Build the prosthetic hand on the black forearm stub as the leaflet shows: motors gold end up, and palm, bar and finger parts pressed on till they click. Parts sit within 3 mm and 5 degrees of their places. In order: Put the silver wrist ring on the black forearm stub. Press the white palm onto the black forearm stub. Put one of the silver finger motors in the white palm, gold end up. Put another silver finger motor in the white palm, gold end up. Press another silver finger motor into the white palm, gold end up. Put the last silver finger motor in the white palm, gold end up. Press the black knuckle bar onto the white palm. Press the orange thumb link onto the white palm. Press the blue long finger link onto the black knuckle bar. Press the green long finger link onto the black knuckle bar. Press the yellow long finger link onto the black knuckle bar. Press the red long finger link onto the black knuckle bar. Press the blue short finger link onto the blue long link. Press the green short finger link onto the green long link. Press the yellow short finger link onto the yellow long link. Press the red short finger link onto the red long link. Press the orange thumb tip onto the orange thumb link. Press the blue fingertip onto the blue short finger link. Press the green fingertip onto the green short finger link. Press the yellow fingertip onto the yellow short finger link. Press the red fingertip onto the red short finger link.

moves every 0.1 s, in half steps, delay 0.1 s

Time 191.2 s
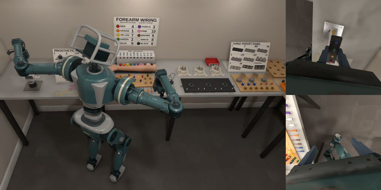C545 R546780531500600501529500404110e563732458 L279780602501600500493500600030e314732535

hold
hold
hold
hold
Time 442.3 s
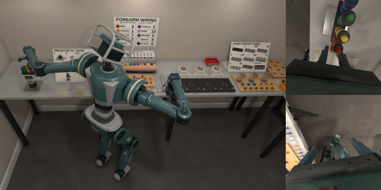C545 R568780522500600500515500401110e574732448 L296795601501600500492500600030e341735541

L501476499
L500480500500500500497
L504476501500500500507
L510468504
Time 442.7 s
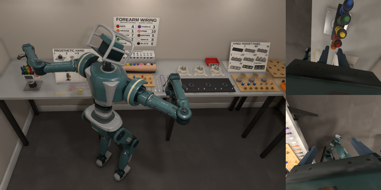C545 R568780522500600500515500401110e574732448 L296789601501600500492500600027e341733541

L530464507e503490489
L552466513
L572476519
L586484522
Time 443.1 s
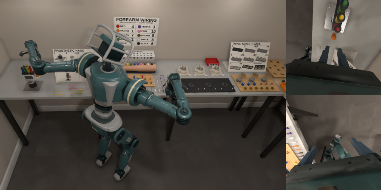C545 R568780522500600500515500401110e574732448 L304782603500600500492500600027e341730538

L593488523
L593488523e503500492
L593492526
L593494529
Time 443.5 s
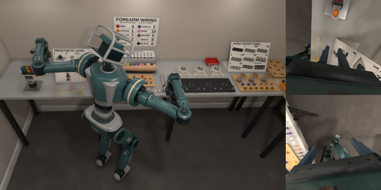C545 R568780522500600500515500401110e574733448 L324780608500600500492500600027e342728535

L592494530e494500517
L592496530
L592498533
L590500535
